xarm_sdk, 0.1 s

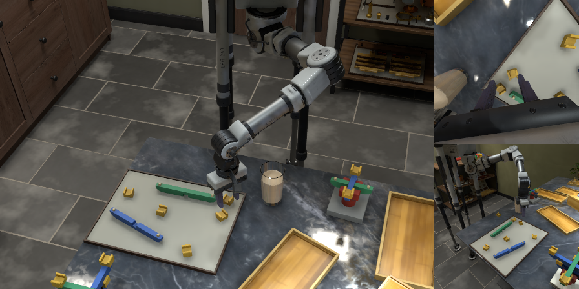R 753 -117 97, 0 0 -100, 58 -81 0, 46. Base. Camera 1881 -45 1358, -73 -6 -68, -5 100 -4
arm.set_servo_cartesian([753.3, -117.1, 97.1, -179.8, 0.2, 35.5])
arm.set_gripper_position(356)
base.move(0.0, 0.0, 0.0)

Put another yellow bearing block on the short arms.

arm.set_servo_cartesian([749.1, -136.1, 72.0, -180.2, -0.1, 38.0])
base.move(-0.1, 0.1, 0.0)
